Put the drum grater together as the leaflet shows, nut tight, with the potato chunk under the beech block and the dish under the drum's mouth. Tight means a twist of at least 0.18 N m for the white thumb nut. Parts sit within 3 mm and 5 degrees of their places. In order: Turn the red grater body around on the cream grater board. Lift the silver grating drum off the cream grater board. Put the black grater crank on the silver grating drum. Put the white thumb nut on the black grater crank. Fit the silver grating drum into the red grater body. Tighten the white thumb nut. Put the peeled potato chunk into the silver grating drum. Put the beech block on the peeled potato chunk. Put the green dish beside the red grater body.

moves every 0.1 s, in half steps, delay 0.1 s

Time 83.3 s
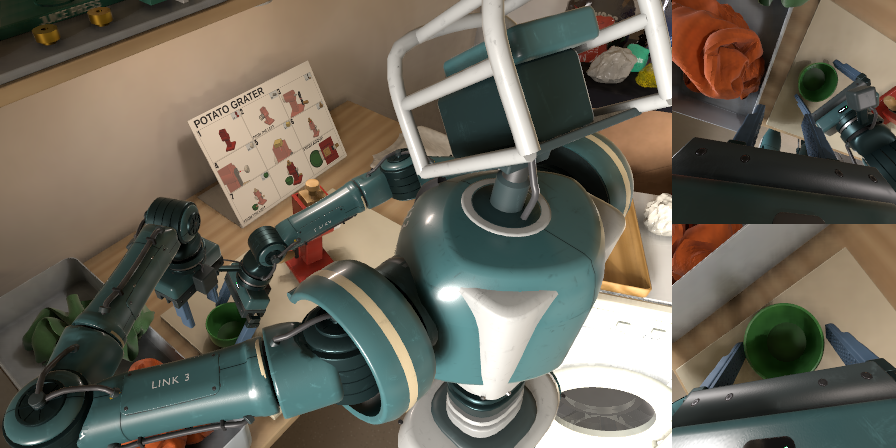C543 R443722406458588478456502590109e535653447 L440681386501600501551499586052e427630313

R500500500
hold
hold
hold
R500496500
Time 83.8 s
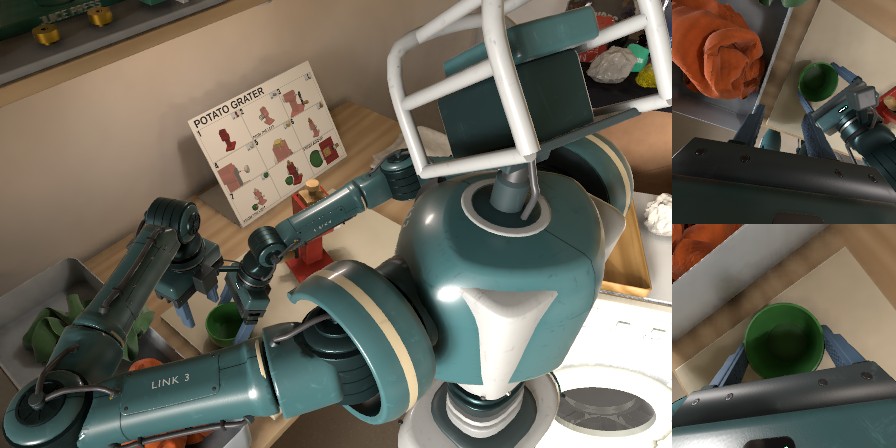C543 R443722406458588478456502590093e535653447 L440681386501600500551499586052e427630313

R500486500
R500472500
R500466500
R501468498
R501482498
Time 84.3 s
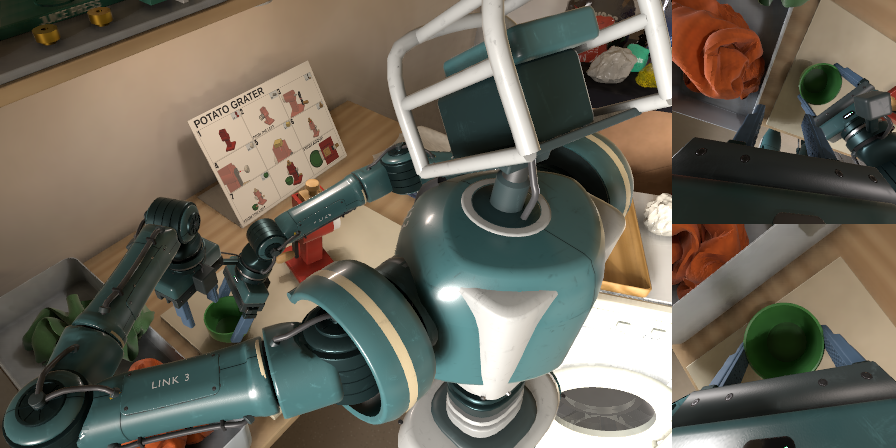C543 R443716406458588478456502590093e535650448 L440681386501600501551499586052e427630313

R500494500
hold
hold
R520496499
R546492499500502500500
R582486499502504501500e546486554
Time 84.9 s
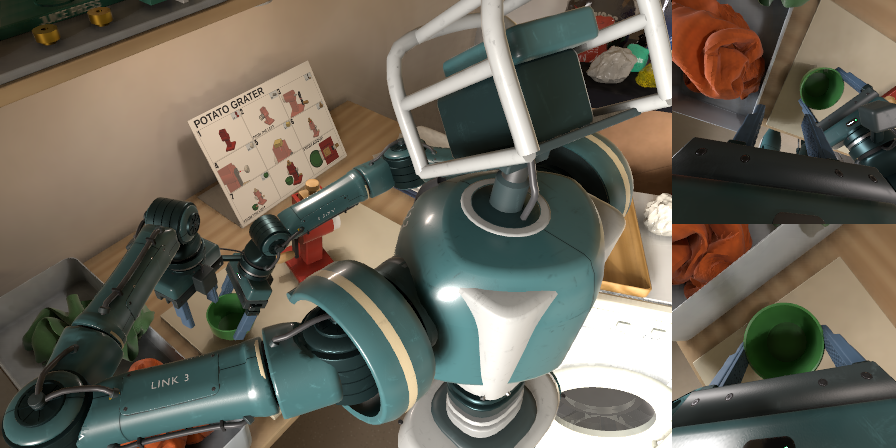C543 R446714406458588478456502590093e536649450 L440681386501600501551499586052e427630313

R611482495501504498500e562482565
R626484497499504497500e573488563
R629486504498506499500
R625488521500506500500
R622492540501506498500
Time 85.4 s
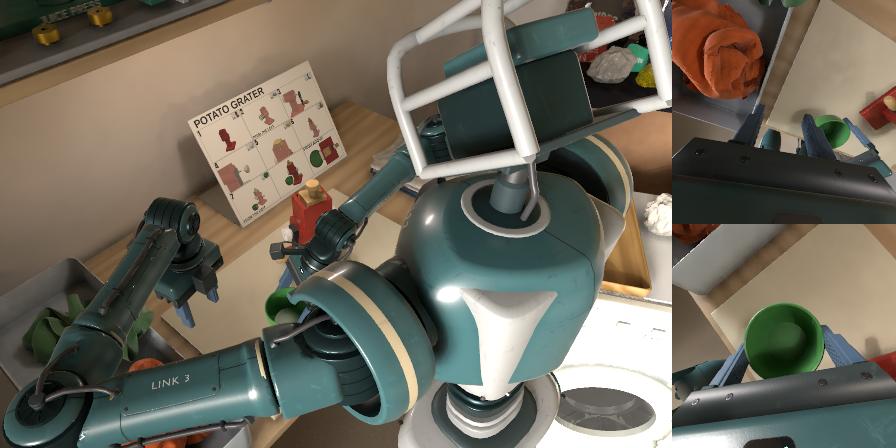C543 R478709406456588481461501592093e554646467 L440681386501600501551499586052e427630313

R609498563499508497500e616480546
R598502584499508497500e626472538
R583508603501506498500e631468527
R570514618500506500500e624464512
R550518627500506500500e598458505
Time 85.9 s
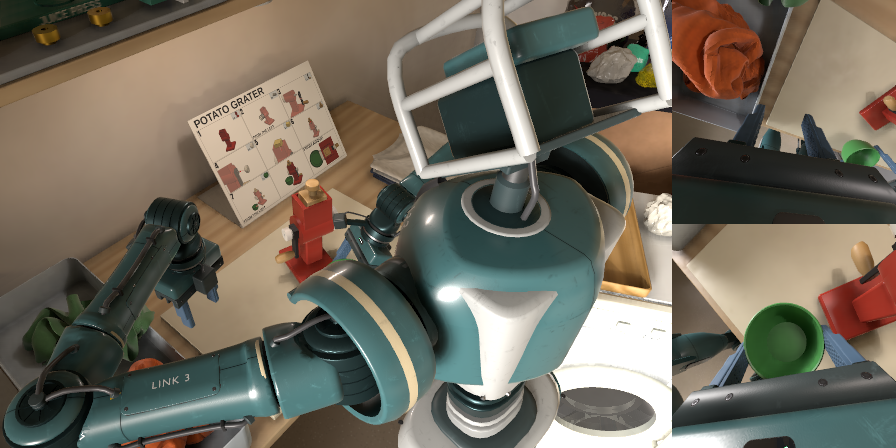C543 R505709428456588484467501594093e587641478 L440681386501600501551499586052e427630313

R531520631501506498500
R514520634501506498500
R505520630502506501500
R493518608502506501500
R487518578
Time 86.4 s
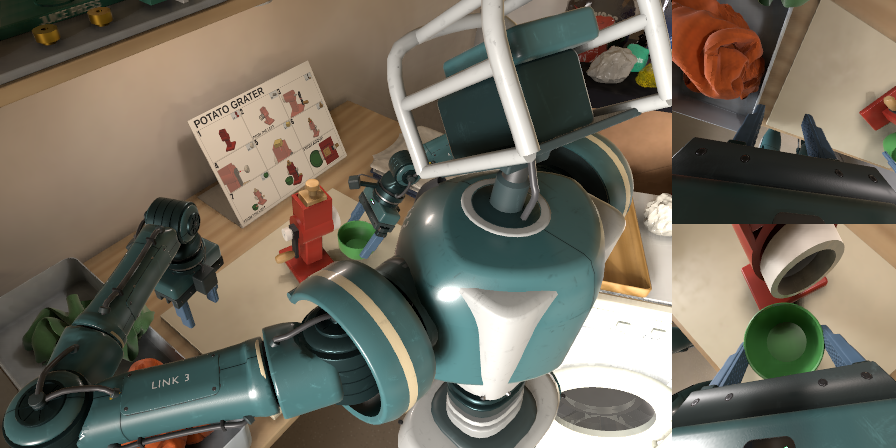C543 R511715464455588487473501596093e605633478 L440681386501600501551499586052e427630313

R483512539
R484506509
R489502498
hold
R498498499500502500500
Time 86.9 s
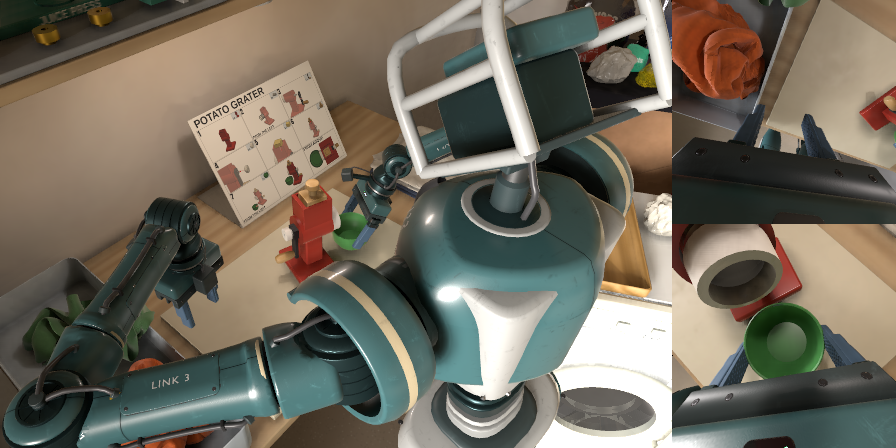C543 R507717472455588487474500596093e601635478 L440681386501600500551499586052e427630313

hold
R500500500
hold
R495506497
R488512492
R487518491
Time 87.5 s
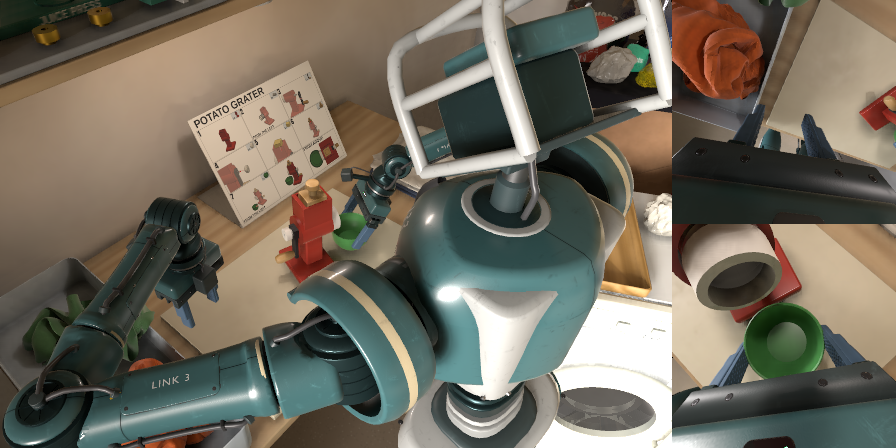C543 R507718471455588488475501597093e601635478 L440681386501600501551499586052e427630313

R486520493
R490516493
R497510498
R503506499
hold
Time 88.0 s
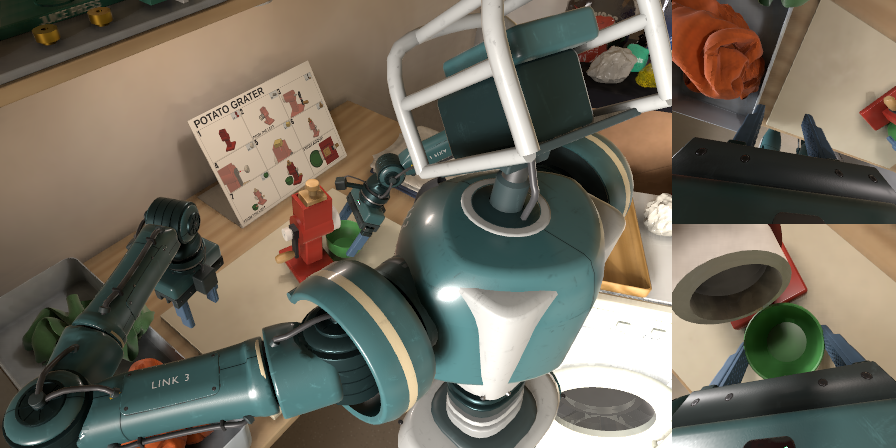C543 R504722469455588487475501597093e597637478 L440681386501600501551499586052e427630313

hold
R500504500498500499514
R500504500498500499509
hold
hold
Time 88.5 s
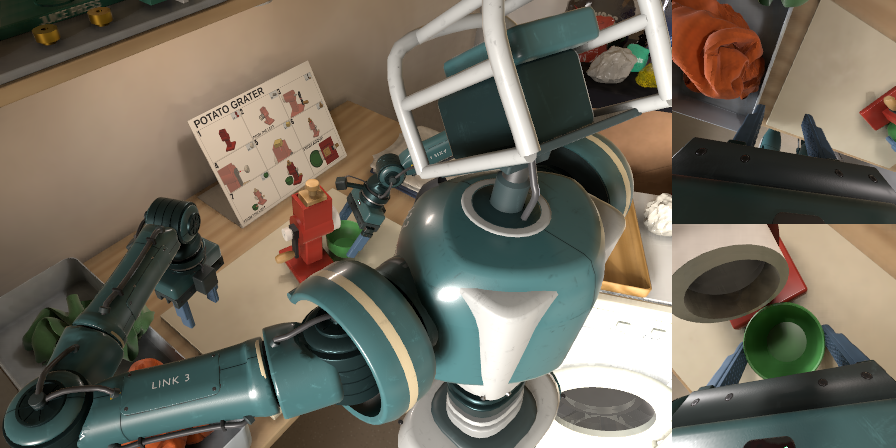C543 R504722470455588487475502597102e597638478 L440681386501600501551499586052e427630313

R503494499500500500508e499492502
R507482500e508484503
R517464504
R531444508
R543432511
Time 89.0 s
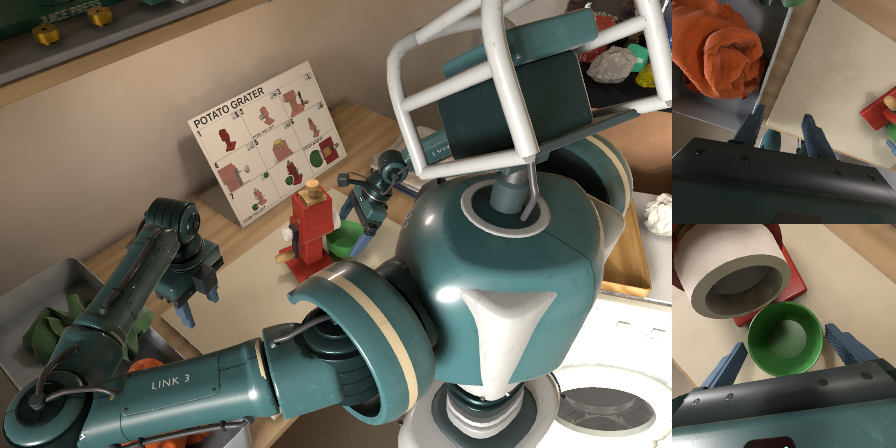C543 R506718470455588487475502597110e599635478 L440682386501600500551499586052e427630313

R557430511
R557440509
R542460506500498500500
R524480504
R509492501
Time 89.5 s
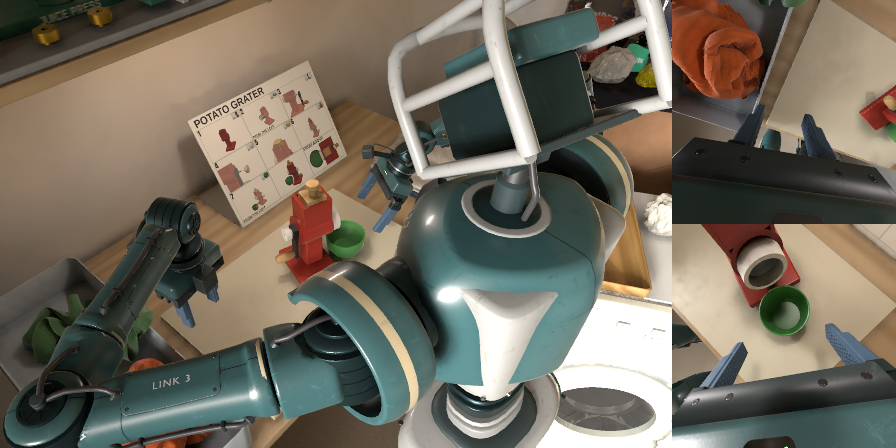C543 R519702472455588487474501597110e616627475 L440681386501600501551499586052e427630313

hold
hold
hold
hold
hold
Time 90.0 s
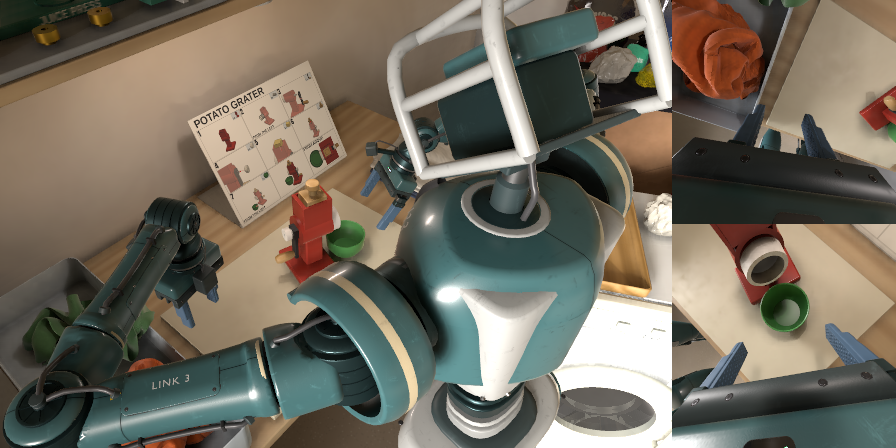C543 R520701472455588487474501597110e618627475 L440681386501600500551499586052e427630313

hold
hold
hold
hold
hold
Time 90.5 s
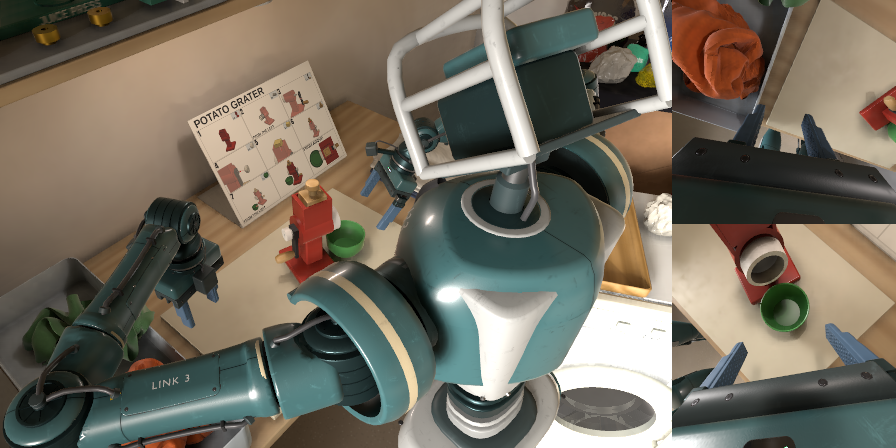C543 R520701472455588487474501597110e618627475 L440681386501600500551499586052e427630313

done
